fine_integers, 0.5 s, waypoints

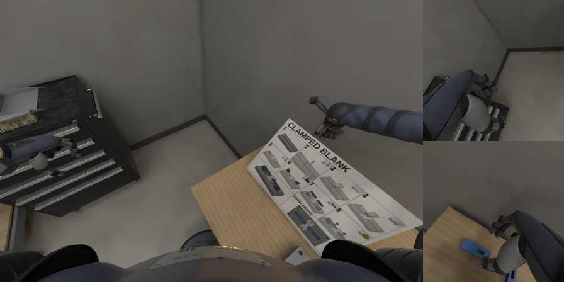R 550 -490 125, -2 13 -99, 49 -87 -13, 47, tips 15 16 124, 24 78 126, 6 78 125, -10 40 66, -21 39 60. L 350 430 272, 0 0 -100, -98 18 0, 49, tips 15 -15 124, 24 -78 125, 6 -79 125, -10 -40 66, -21 -39 60. Base. Camera 124 -1 681, 59 -1 -80, -1 -100 0
55006,-48994,12528,-29107,-7563,-208,4731,1549,1554,12438,2352,7776,12557,589,7794,12496,-980,4050,6604,-2144,3858,5971,35026,43006,27229,20162,-24088,63,4884,1492,-1455,12440,2350,-7816,12542,642,-7861,12509,-970,-4042,6612,-2138,-3882,5950,0,0,0

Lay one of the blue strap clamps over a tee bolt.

54795,-49338,1660,-29646,-7826,882,4752,1556,1505,12430,2344,7864,12555,588,7799,12493,-985,4030,6545,-2123,3854,5973,35034,43000,27221,20119,-24102,61,4907,1497,-1463,12441,2343,-7814,12533,637,-7841,12504,-974,-4056,6559,-2116,-3863,5968,-2,0,0
